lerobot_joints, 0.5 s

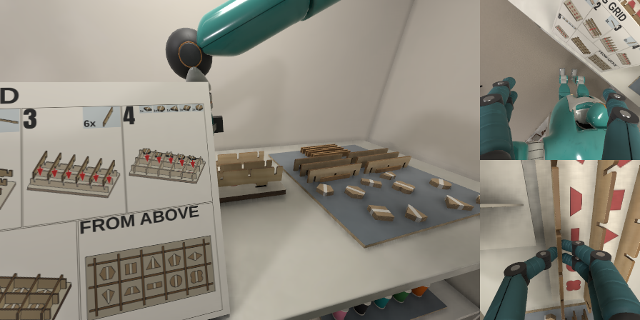R joints 98 67 -101 106 87 -65 93, 465 -256 70, 5 -7 -100, 83 -55 8, 0, tips 0 -10 145, 12 7 146, -12 7 146. L joints 119 65 -52 107 -54 115 -8, 338 154 454, 0 0 -100, 0 -100 0, 126, tips 0 75 145, 12 -74 147, -12 -74 147. Torso joints 465. Base. Head -46 25. Camera 172 -66 267, 63 -65 -42, -72 -70 0
{"right_j1.pos": 97.7, "right_j2.pos": 67.4, "right_j3.pos": -100.6, "right_j4.pos": 106.3, "right_j5.pos": 87.3, "right_j6.pos": -65.0, "right_j7.pos": 93.4, "right_grip.pos": 0, "right_thumb_x.pos": 0.0, "right_thumb_y.pos": -9.9, "right_thumb_z.pos": 144.6, "right_index_x.pos": 11.5, "right_index_y.pos": 7.0, "right_index_z.pos": 146.4, "right_middle_x.pos": -11.5, "right_middle_y.pos": 6.9, "right_middle_z.pos": 146.3, "left_j1.pos": 118.7, "left_j2.pos": 65.0, "left_j3.pos": -51.9, "left_j4.pos": 107.2, "left_j5.pos": -53.8, "left_j6.pos": 115.3, "left_j7.pos": -8.2, "left_grip.pos": 100, "left_thumb_x.pos": 0.0, "left_thumb_y.pos": 75.1, "left_thumb_z.pos": 145.4, "left_index_x.pos": 11.5, "left_index_y.pos": -74.1, "left_index_z.pos": 146.5, "left_middle_x.pos": -11.5, "left_middle_y.pos": -74.1, "left_middle_z.pos": 146.5, "t1.pos": 465.4, "forward.pos": 0.0, "left.pos": 0.0, "turn_left.pos": 0.0, "pan.pos": -45.7, "tilt.pos": 25.1}

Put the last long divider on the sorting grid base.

{"right_j1.pos": 97.6, "right_j2.pos": 66.5, "right_j3.pos": -100.9, "right_j4.pos": 105.8, "right_j5.pos": 86.3, "right_j6.pos": -65.3, "right_j7.pos": 94.3, "right_grip.pos": 0, "right_thumb_x.pos": 0.0, "right_thumb_y.pos": 11.9, "right_thumb_z.pos": 132.4, "right_index_x.pos": 11.5, "right_index_y.pos": -10.6, "right_index_z.pos": 137.6, "right_middle_x.pos": -11.5, "right_middle_y.pos": -10.5, "right_middle_z.pos": 138.0, "left_j1.pos": 118.7, "left_j2.pos": 65.0, "left_j3.pos": -51.9, "left_j4.pos": 107.2, "left_j5.pos": -53.8, "left_j6.pos": 115.3, "left_j7.pos": -8.2, "left_grip.pos": 100, "left_thumb_x.pos": 0.0, "left_thumb_y.pos": 75.1, "left_thumb_z.pos": 145.4, "left_index_x.pos": 11.5, "left_index_y.pos": -74.1, "left_index_z.pos": 146.5, "left_middle_x.pos": -11.5, "left_middle_y.pos": -74.1, "left_middle_z.pos": 146.5, "t1.pos": 465.4, "forward.pos": 0.0, "left.pos": 0.0, "turn_left.pos": 0.0, "pan.pos": -45.7, "tilt.pos": 25.0}
